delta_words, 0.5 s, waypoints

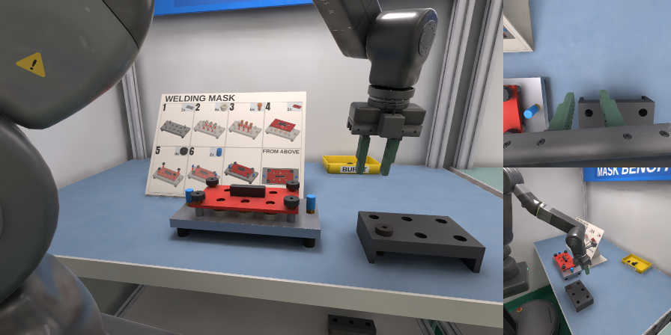R 230 143 479, -1 98 19, 99 4 -12, 35. Base. Camera 265, 0 28 96, 100 2 0

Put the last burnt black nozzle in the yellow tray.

R left 21 down 27 near 105 tipnear 11 cw 3 B500500500
